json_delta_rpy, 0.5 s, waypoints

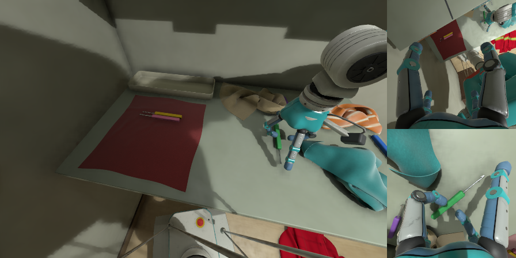R 318 -283 790, -1 0 -100, 41 91 0, 25, tips 0 -20 111, 92 0 112, 0 19 111, -92 0 112. L 417 32 1360, 0 0 -100, 0 -100 0, 126, tips 0 73 123, 73 0 123, 0 -73 123, -73 0 123. Base. Head -8 52. Camera 151 -11 1091, 61 -9 -79, -14 -99 0

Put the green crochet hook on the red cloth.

{"right": {"position": {"x": 1.6, "y": -0.4, "z": -20.8}, "rotation": {"roll": 0.1, "pitch": 0.0, "yaw": 0.5}, "index": {"index_x": 3.9, "index_y": 0.0, "index_z": -3.9}, "middle": {"middle_x": 0.0, "middle_y": 0.4, "middle_z": 0.0}, "ring": {"ring_x": -3.8, "ring_y": 0.0, "ring_z": -3.8}}, "left": {"position": {"x": 0.1, "y": 0.3, "z": -0.3}}}
